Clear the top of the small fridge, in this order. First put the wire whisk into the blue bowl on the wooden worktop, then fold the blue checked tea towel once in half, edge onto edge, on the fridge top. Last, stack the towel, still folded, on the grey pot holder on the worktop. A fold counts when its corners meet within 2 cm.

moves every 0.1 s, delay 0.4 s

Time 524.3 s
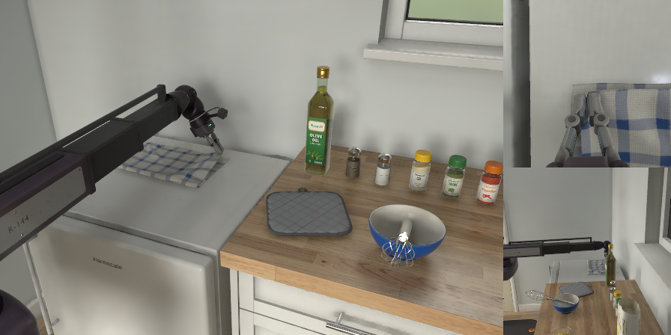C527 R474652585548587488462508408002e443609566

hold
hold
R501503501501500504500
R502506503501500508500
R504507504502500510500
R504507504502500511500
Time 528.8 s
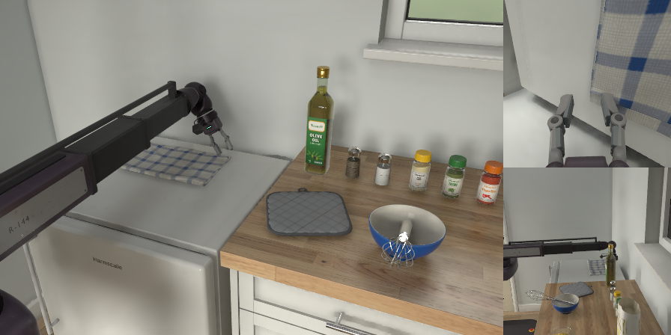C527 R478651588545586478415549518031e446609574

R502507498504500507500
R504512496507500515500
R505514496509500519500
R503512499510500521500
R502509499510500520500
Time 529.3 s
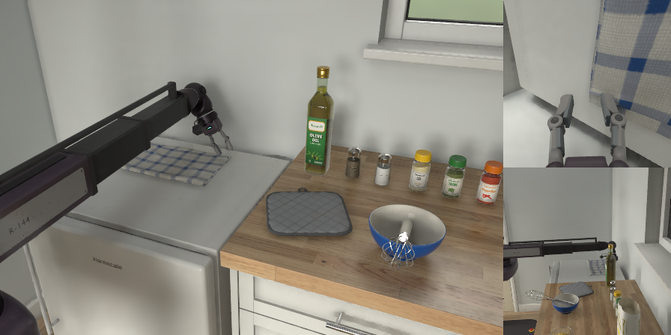C527 R478653587542588480413546519031e448609573

R502506499508500517500
R502504500506500513500
R503502500504500509500
hold
R501501500500500501489
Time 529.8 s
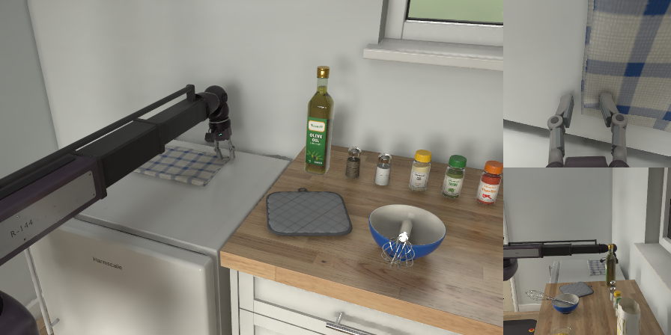C527 R479658586508600496403509524031e463609565

R498501501
R497500501500500499479
R496501502
R496501502499500499492
R496501502499500499494
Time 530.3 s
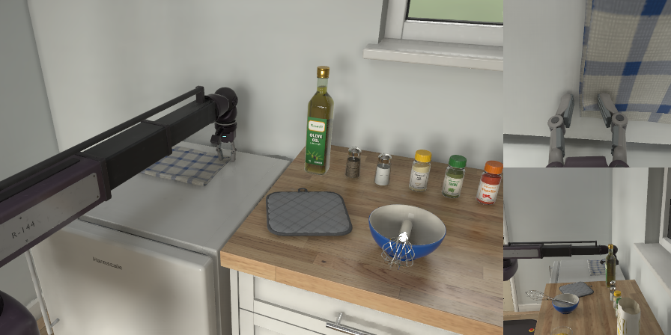C527 R479658586499600500403499524025e468610564

R495501502500500499494
R496501502500500499495
hold
R498502502
hold
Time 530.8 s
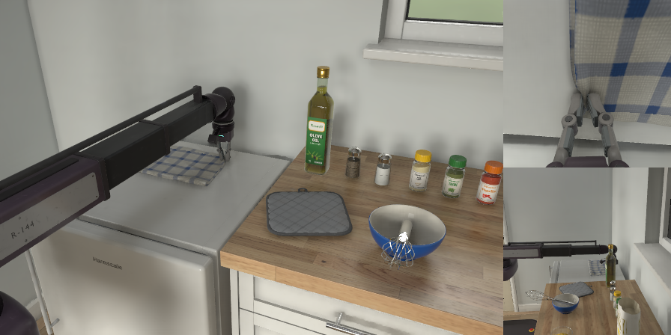C527 R478658586500600500403500524007e466609564

hold
R499502502500499500490
hold
hold
R501502495499502496500
R504501486499505491500
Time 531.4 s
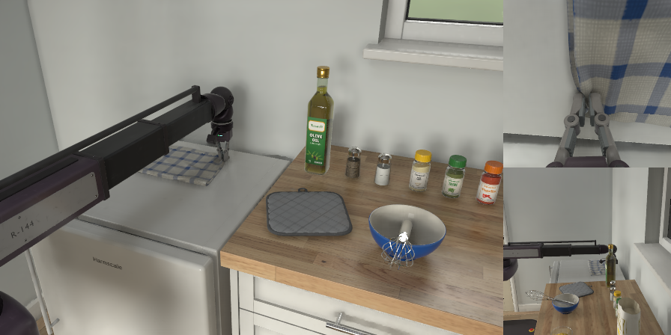C527 R477658586500600500403500524003e465609564

R510500475499507486500
R514498468499509483500
R516496461500512482500
R515494455501514483500
R514494451502516489500
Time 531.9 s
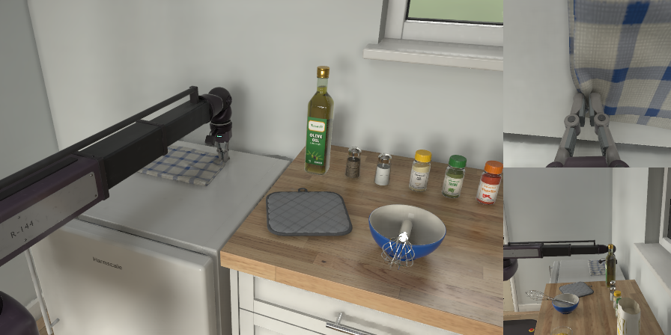C527 R478658583507600500404507529003e462609558

R512497451502517495500
R512499451503518498500
R512500451503518499500
R511499451502517499500
R511500452502516499500
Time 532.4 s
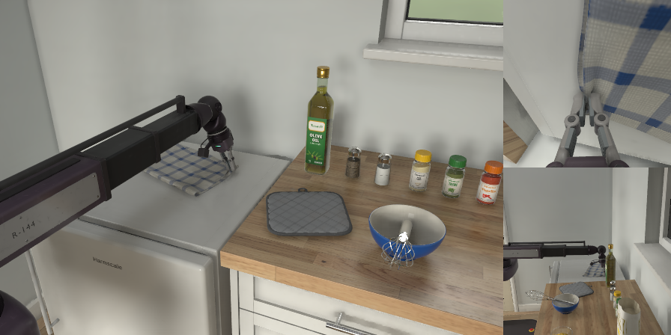C527 R486656559531595497419528551003e458609537

R511500451501515499500
R510499452501514499500
R508499458501512498500
R507499465500510498500
R506500474500507499500
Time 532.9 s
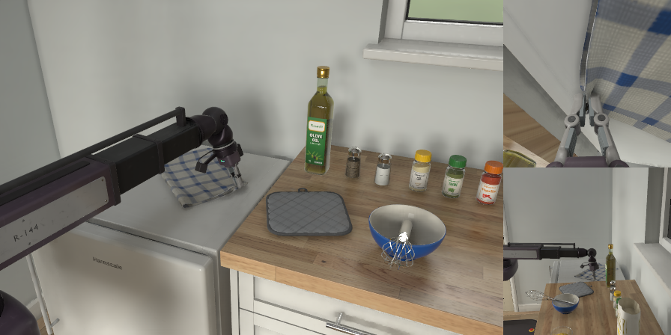C527 R493655530531595491442527577003e463609514

R504500482500505500500
R502500491500503500500
hold
R500500500
hold
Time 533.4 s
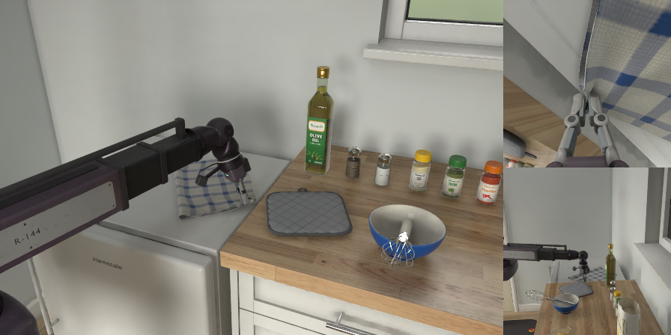C527 R496655513531594487455526586003e465609500

hold
hold
R500495500e500495500
R500487500e500487500
R500479500e499481500
R500474500e498478500
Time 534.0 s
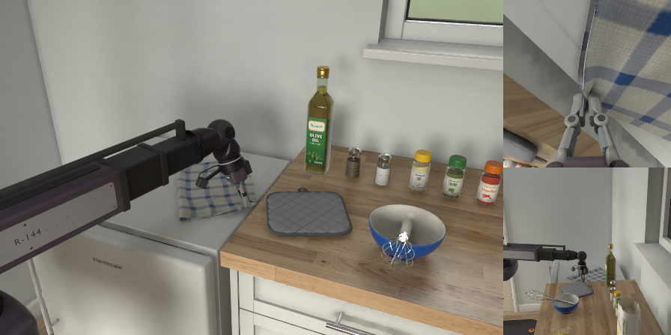C527 R496655512531594486457526586003e465609499

R500471500e498478501
R500472500e498478501
R500475500e500478500
R500481500e502481499
hold
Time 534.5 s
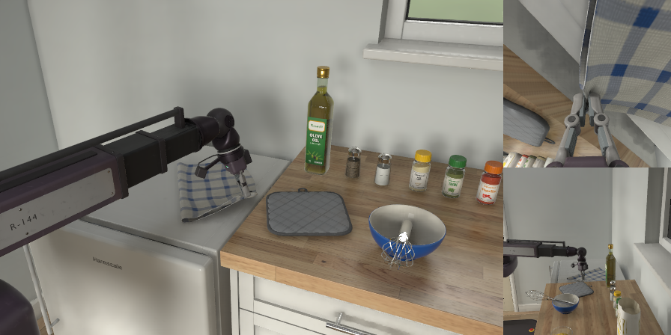C527 R496644512532594486457527586003e464599499

hold
hold
hold
hold
R504500492498501500500
